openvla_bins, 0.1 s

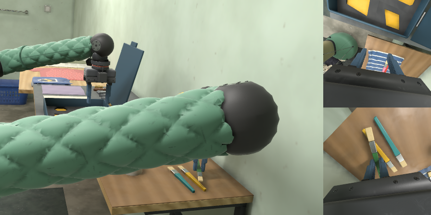R 115 182 1126, -11 96 24, -99 -11 -1, 13. L -241 -27 1387, -11 96 24, 91 0 42, 59. Camera 476, 11 -96 -24

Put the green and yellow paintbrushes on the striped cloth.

129 128 129 129 114 125 27 128 128 128 128 128 128 138
